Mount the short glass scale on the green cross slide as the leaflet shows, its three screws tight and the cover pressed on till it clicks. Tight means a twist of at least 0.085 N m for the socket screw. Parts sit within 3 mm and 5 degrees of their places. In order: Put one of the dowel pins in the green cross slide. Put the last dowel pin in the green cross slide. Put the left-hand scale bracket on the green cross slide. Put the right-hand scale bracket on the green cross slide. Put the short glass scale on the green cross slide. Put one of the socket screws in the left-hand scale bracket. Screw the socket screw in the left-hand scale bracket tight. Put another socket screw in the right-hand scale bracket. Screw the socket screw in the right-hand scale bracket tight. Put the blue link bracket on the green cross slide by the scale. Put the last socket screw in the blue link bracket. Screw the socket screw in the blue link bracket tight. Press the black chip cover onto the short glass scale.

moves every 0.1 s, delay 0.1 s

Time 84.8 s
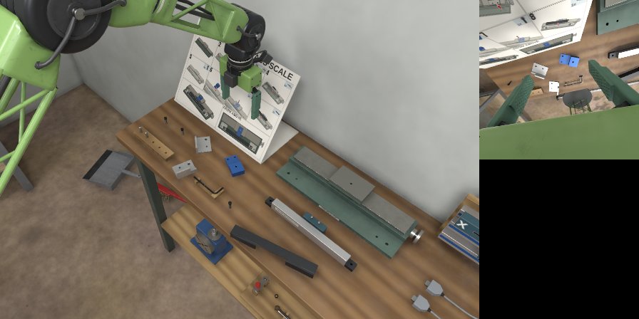C552 R498691446500600500572500430104e433568371

hold
B500497504
B500488513
B500476525
B500464537
B499454547
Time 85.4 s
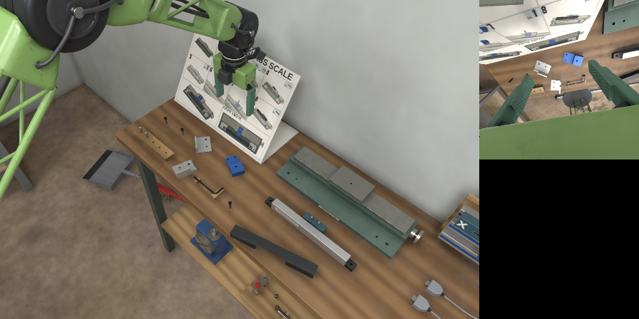C552 R493691449500600500575500434104e432568371

B497447555
B495444560
B492443563
B489445562
B488449558
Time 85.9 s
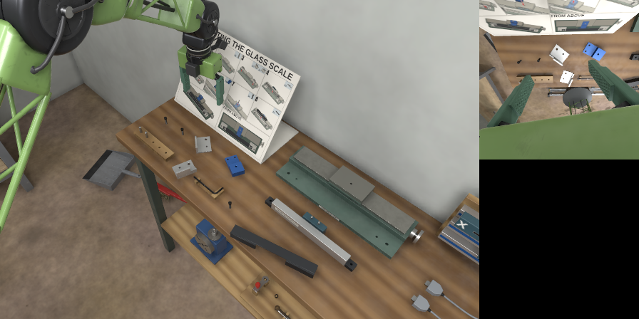C552 R468691457500600500588500452104e427568368

B487455552
B487463544
B490473534
B493483522
B497493510
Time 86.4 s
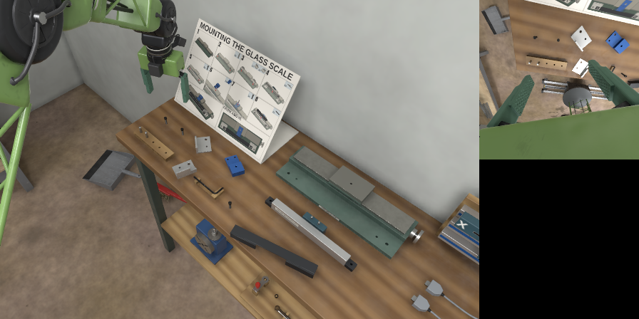C552 R445691457500600500595500468104e419568362

hold
hold
hold
hold
hold
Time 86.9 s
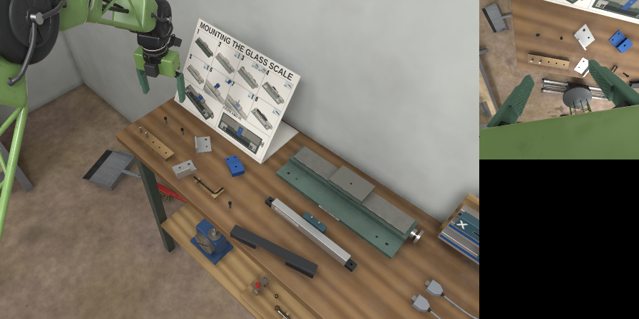C552 R443691457500600500595500468104e417568362

R496506501500500500460
R492512501500499500460
R486522502500498500460
R481529502500497500460
R476535502500497500460
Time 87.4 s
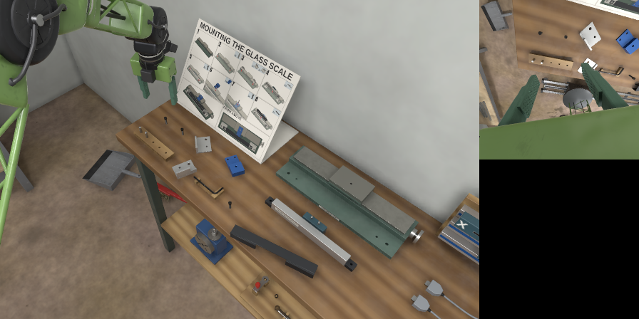C552 R439698458500600500596500470071e416570364

R473539503500498500460
R473539504500498500473
R475539505500497500500
R478533505500497500500
R483527503500498500500
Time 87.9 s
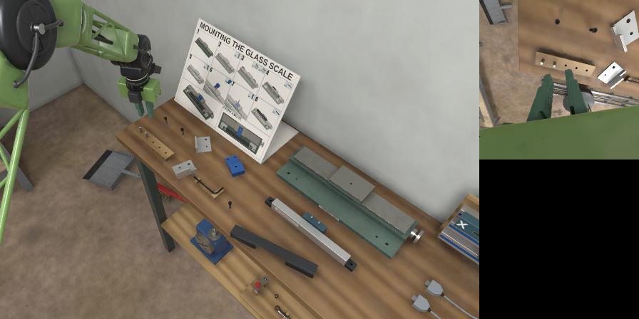C552 R425719460500600499597499475023e409580372

R491519501
R497513500
R500507500
R500503500
hold
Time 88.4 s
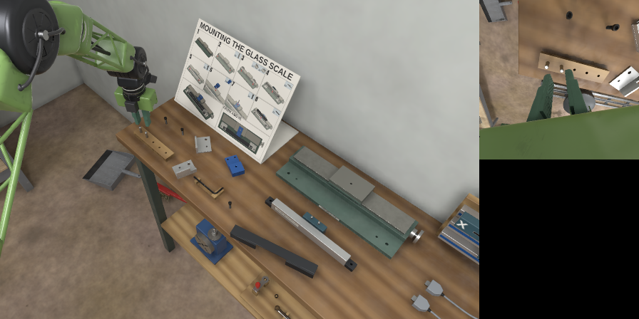C552 R421727460500600500597499477023e407585377

hold
hold
R501506499
R502512499
R503518499
R502519498
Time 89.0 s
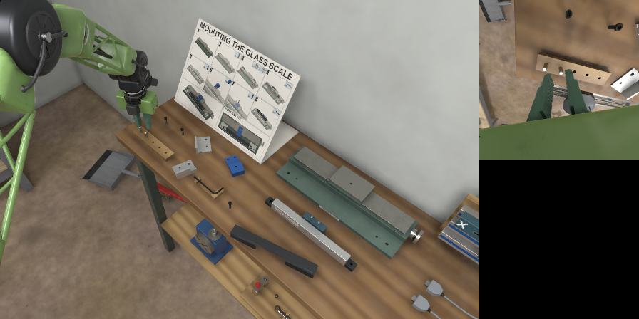C552 R422730460500600499597499477023e407587377

R501517499
R501513500
R500509500
R500506500
R500504500
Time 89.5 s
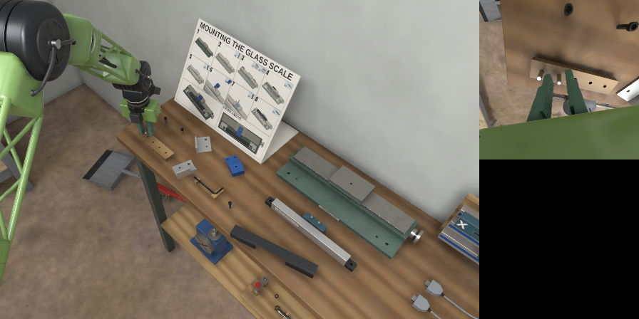C552 R423738459500600499597500477023e408592380

hold
R500500500
R500500500501500500477
R500500500
hold
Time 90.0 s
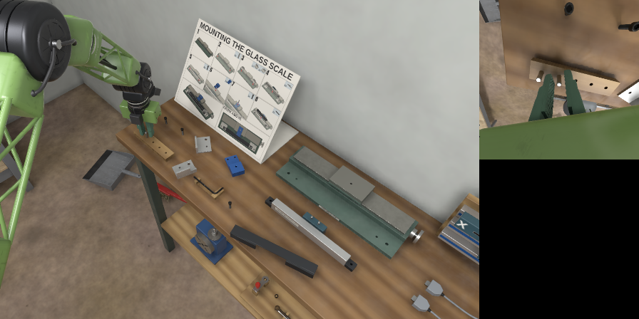C552 R423739459500600500597500477014e409592380

hold
hold
hold
R500499500
R500494500
R500487500
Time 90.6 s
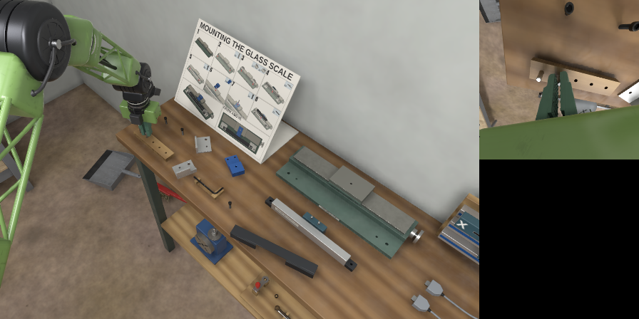C552 R423738460500600500597500477006e409591380

R501480500
R501477501
R500480501
R500485500
R500491500
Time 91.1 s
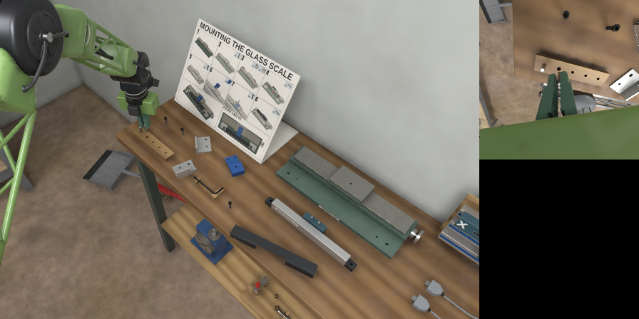C552 R423729460500600500597500477006e408586377

hold
hold
hold
R508499497
R518499494499500500500
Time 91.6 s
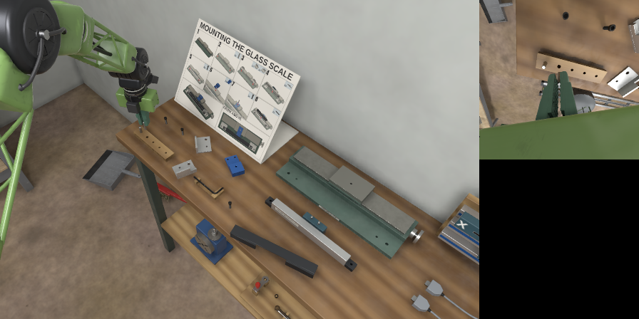C552 R423727460500600500597500477006e408585376

R532500489499503501500
R543500484500507500500
R549499482500508500500
R550499482500507500500
R551501483500507500500
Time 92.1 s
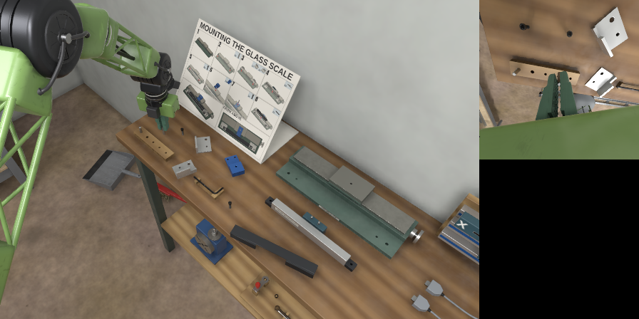C552 R441726453500600500595500469006e420583372

R552501483500507500500
R552501483500506499500
R552501483500506499500
R551499483500507500500
R552499483500507500500
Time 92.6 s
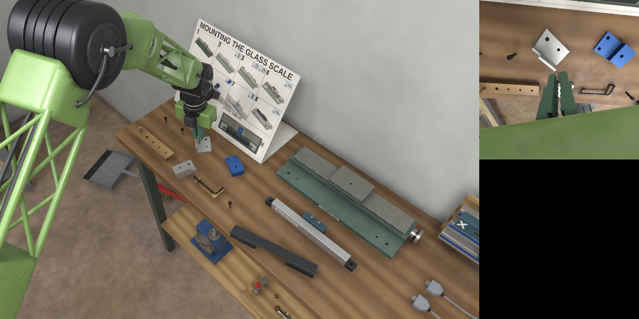C552 R470727444500600500590500457006e438583367

R552499483500507500500
R552498483500507500500
R552498483500506499500
R552499483500506499500
R552499484500507500500
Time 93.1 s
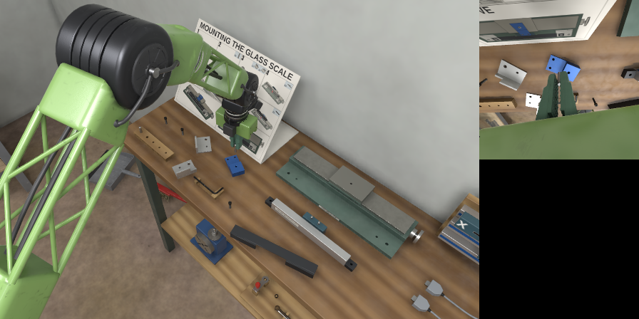C552 R498726435500600500584500446006e456586360

R553500484500507500500
R553502484500507499500
R550504483500507499500
R544507485500506500500
R536510489500505500500
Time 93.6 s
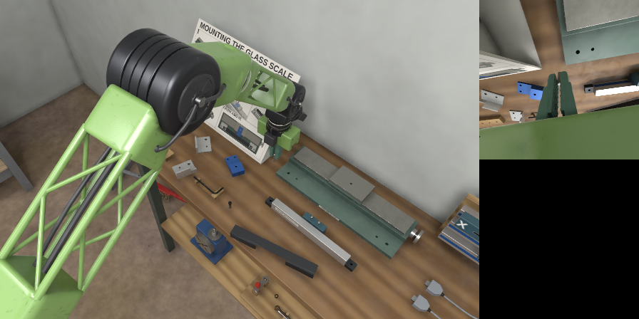C552 R527726426500600500576500435006e473592353

R520513495
R506512499500501499500
R499507501
R499505501
hold
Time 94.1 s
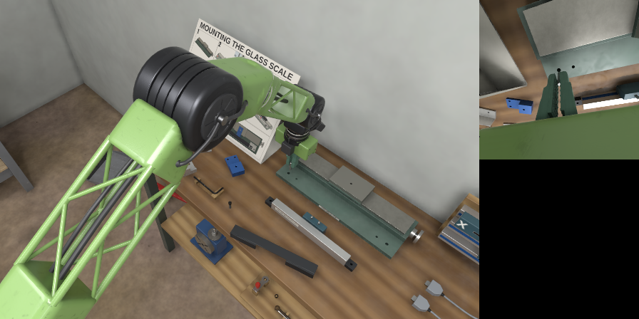C552 R537732423500600500573500432006e479598352

R500501500
hold
hold
R499504500
R498508500
R498509500
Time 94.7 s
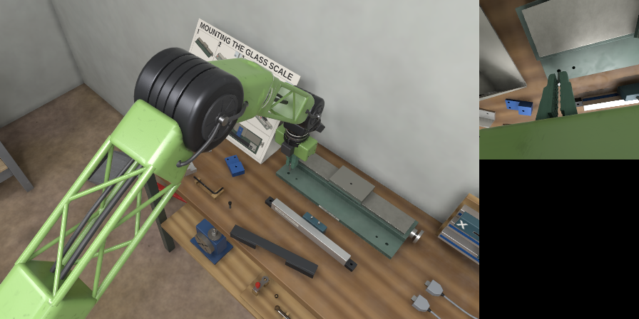C552 R537733423500600500573500432006e479598352

R499508500500501501500
R500507500
R501506500500500500500
R500503500
hold
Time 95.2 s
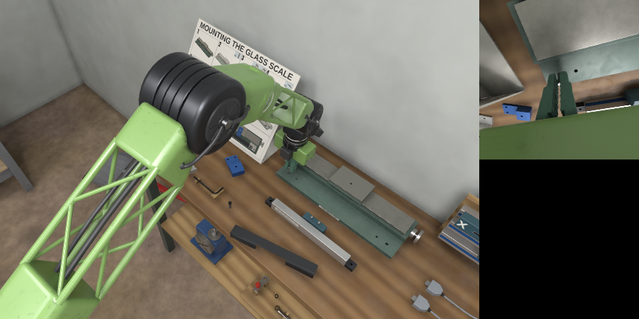C552 R536738423500600500573500431006e480601353

hold
R500502500
R500504500
R500505500
R500504500
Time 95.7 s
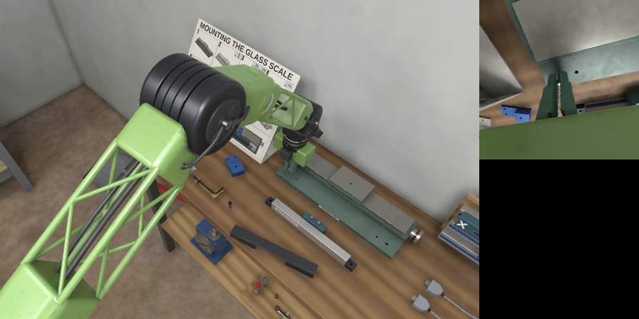C552 R536739423500600500573500431006e480602354

R500503500
hold
hold
R500502500500500500516
hold
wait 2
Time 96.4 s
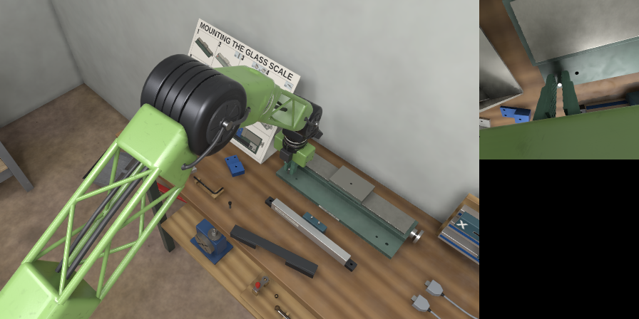C552 R536740423500600500573500431017e481602354

R500500500
hold
R500494500
R500483500
R497479501
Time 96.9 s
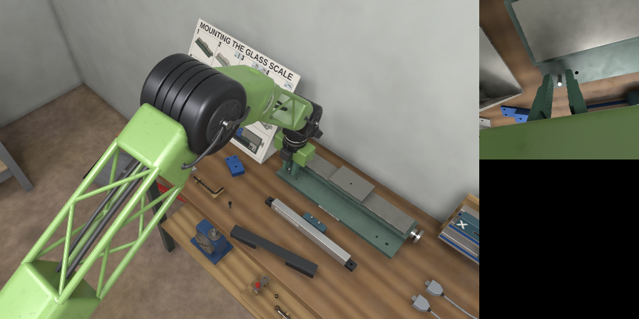C552 R536738423500600500573500431023e480602354

R491484503
R480491507500498500500
R468494512500495500500
R458496516500494500500
R452498518500494500500
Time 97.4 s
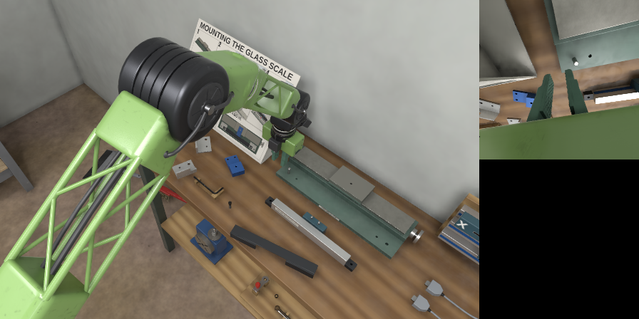C552 R525731427500600500576500435023e474595354

R450499519500493500500
R450499518500493500500
R450499517500494500500
R450499517500494501500
R451499518500494501500
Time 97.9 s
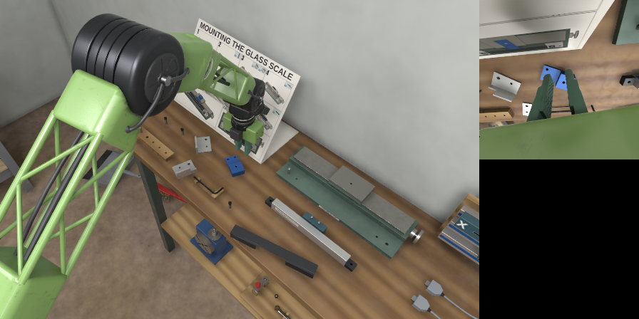C552 R498731437501600500583500444023e457590361

R451499516499494500500
R450498516500494500500
R451498517500494500500
R452499518500494500500
R451498518500494501500
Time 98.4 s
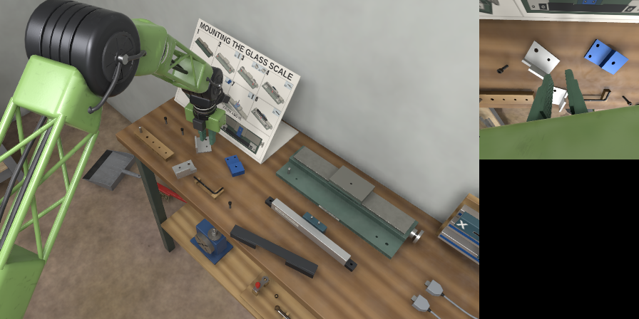C552 R471730446501600500589499454023e440587368

R451498518500494501500
R450499518500494500500
R450500518500494500500
R451500518500494500500
R451500517500493500500
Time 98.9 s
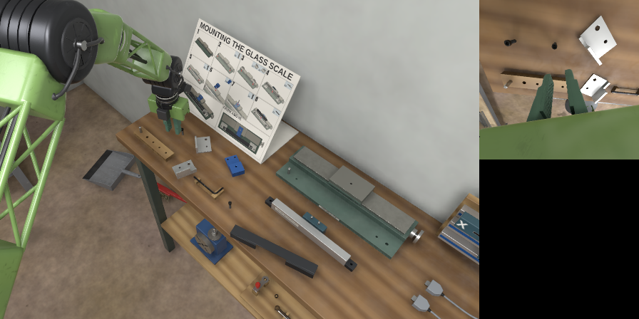C552 R443729456500600500594499465023e423587374

R450500516500493501500
R453499515500494501500
R460500514500495500500
R472504511500497500500
R486508506
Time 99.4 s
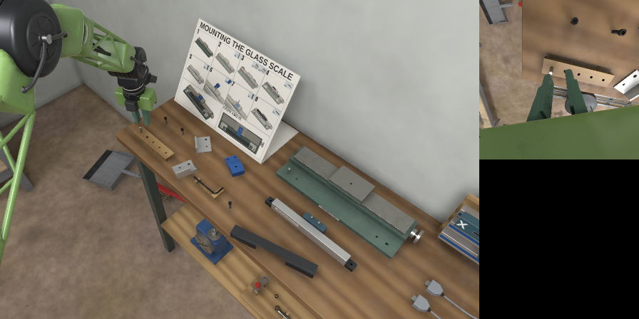C552 R419729464500600499597499476023e407588379

R497508502
R499504500
R499501500501499500500
hold
R500500500500500500500
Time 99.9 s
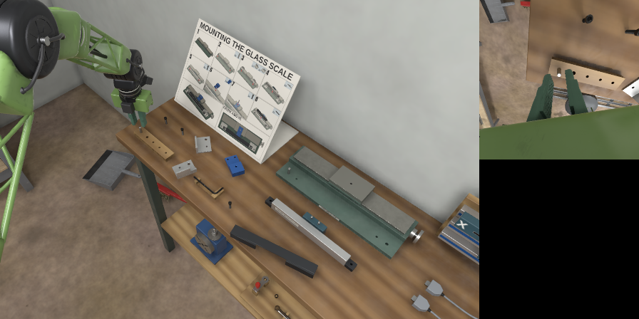C552 R417732465500600500597500477023e404591380

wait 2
R500505500
R500511501
R500513501
R500511500
R500508500
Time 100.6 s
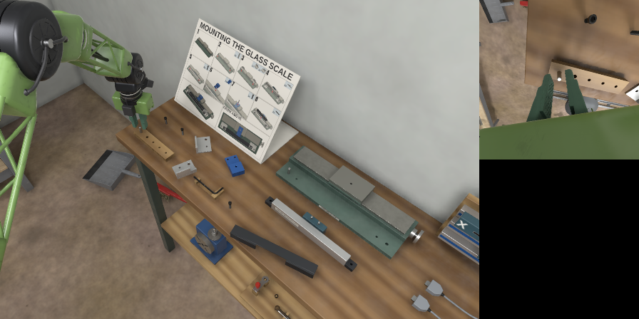C552 R417736465500600500597500477023e404593382

R500507500
hold
hold
R500500500500500500477
hold
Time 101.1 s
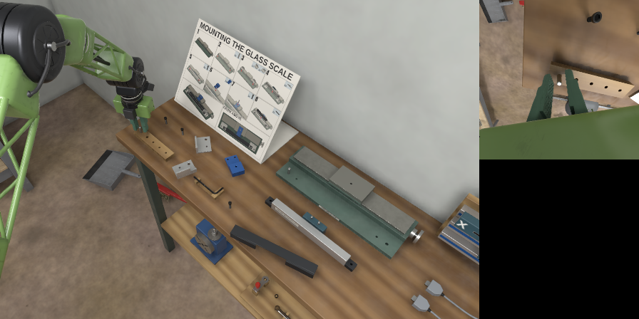C552 R417738465500600500597500477023e405595383

hold
hold
hold
hold
R500499500
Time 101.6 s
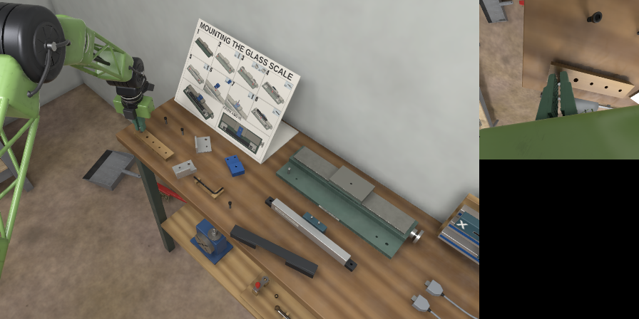C552 R417739465500600500597500477006e405595383

R500494500
R500487500
R500481500
R500478500
R500480500
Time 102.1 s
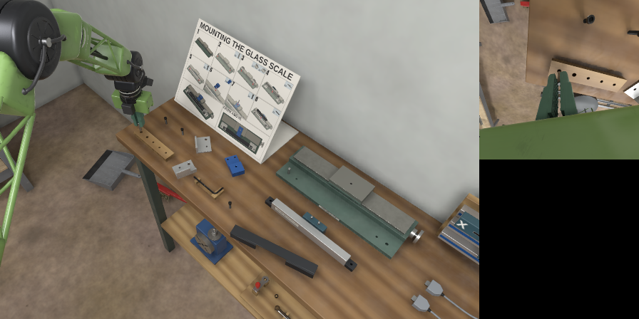C552 R417732465500600500597500477006e404592381

R500484500
R500492500
hold
hold
B500500499
B498496493
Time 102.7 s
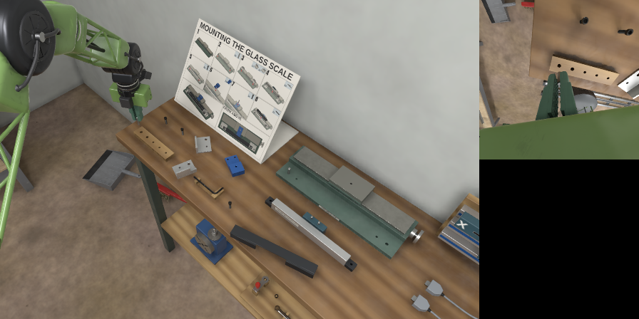C552 R417727465500600500597500476006e404588379

B493487481
B489476467
B486466454
B483458444
B482452436
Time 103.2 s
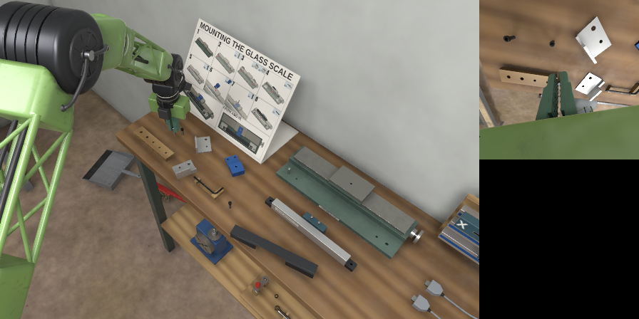C552 R454727450500600499594500465006e426588368

B484448430
B487446427
B489446427
B492448430
B496453435
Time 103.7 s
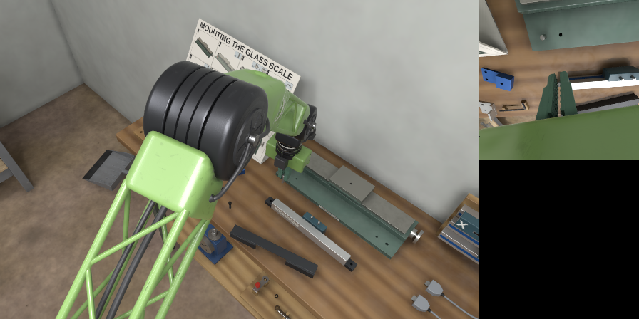C552 R538727402500600500581500442006e488588332

R500500501 B499460443
B501468453
B502477464
B502486477
B501494491
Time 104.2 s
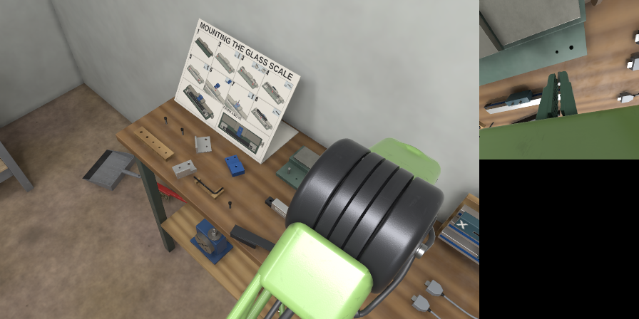C552 R588727363500600500569500428006e529588298

hold
hold
hold
hold
hold
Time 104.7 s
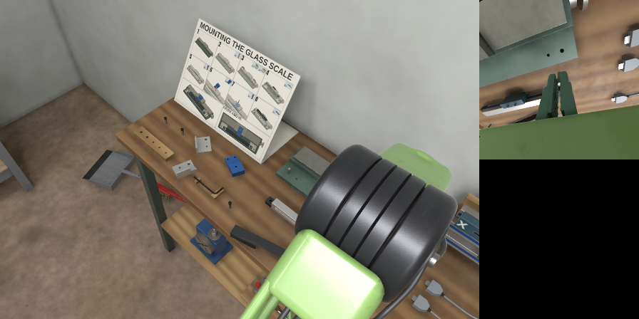C552 R590727361500600500569500427006e532588296

hold
R507498502500499500500
R513498505500498500500
R517506507500497500500
R517512507500496500500
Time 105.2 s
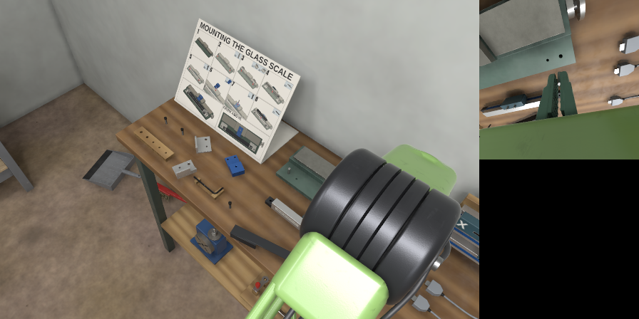C552 R594726363500600500570500429006e533589296

R511513505
R504511501
R500507500
hold
R500501500
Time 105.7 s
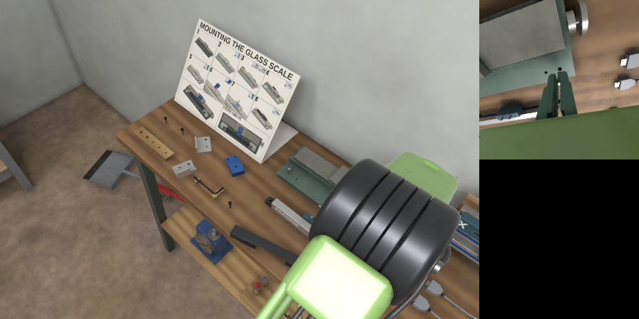C552 R597732364500600500572500431006e537596298

hold
hold
R500504499
R501508499
R501509500
R500508500
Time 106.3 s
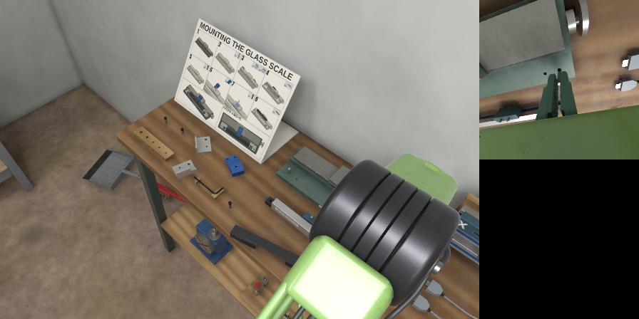C552 R598734364500600500572500431006e538597298

R499507500
R500506500
R500503500
R500501500
hold
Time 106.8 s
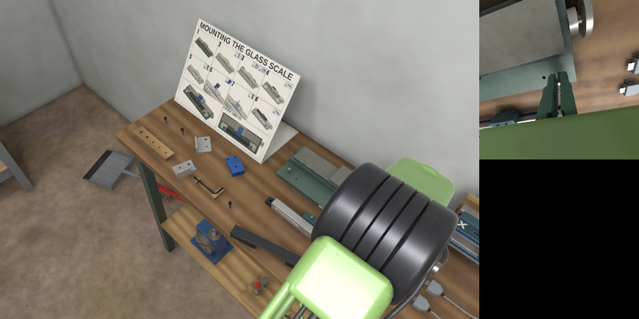C552 R598737364500600500572500431006e538599299

hold
R500502500
R500504500
R500505500
R500504500
hold
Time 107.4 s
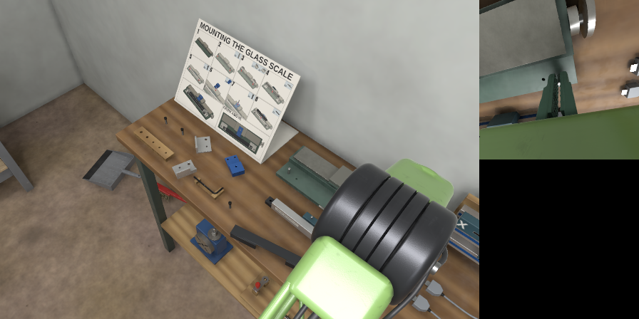C552 R597739364500600500572500431006e539600299

hold
R500500500500500500516
hold
hold
hold
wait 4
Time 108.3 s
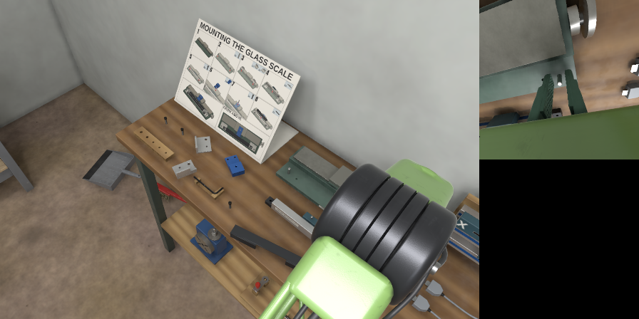C552 R597739364500600500572500431023e539600299

R500499500
R500490500
R499481500500500500535
R497479500500505500500
R493485501500512500500
R487491501500522500500
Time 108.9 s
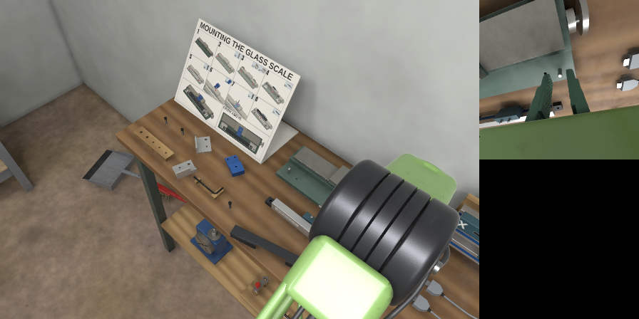C552 R597733364500600500570500429031e537596298

R481493501500530500500
R476496501500534500500
R472499500500535500500
R471499500500535500500
R471500500500535500500
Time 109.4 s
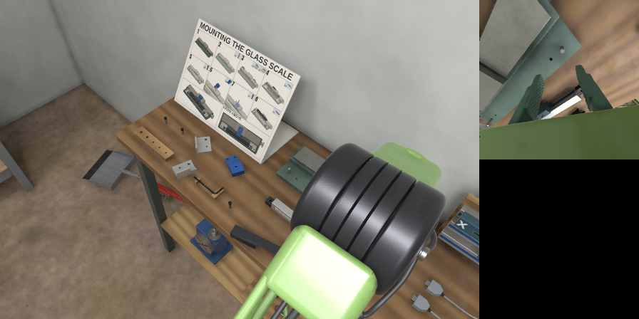C552 R586730364500600500522500403058e530589299

R469502501500535501500
R468501502500534501500
R470499502500533500500
R472500502500533500500
R473500501500534500500
